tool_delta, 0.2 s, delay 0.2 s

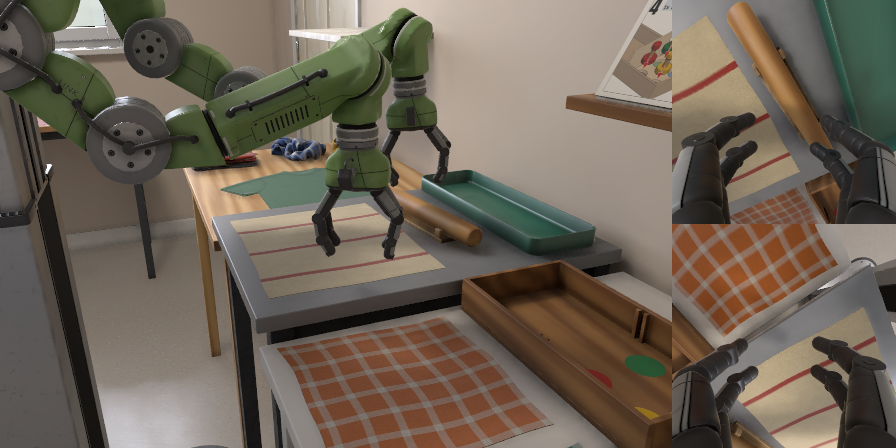R 26 336 793, 0 100 -1, -98 0 21, 72, tips 18 -48 147, 18 40 147, -18 40 147, -18 -40 147. L 143 304 1045, 9 100 -1, 99 -9 -15, 71, tips 18 48 147, 18 -40 147, -18 -40 147, -18 40 147. Base. Camera 414, -1 36 93, 100 2 0

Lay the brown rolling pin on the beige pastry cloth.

R489618529500499446477t500513500i500491500m500491500r500509500 L517511523495506442482t500491500i500508499m500508499r500492499 B500500500
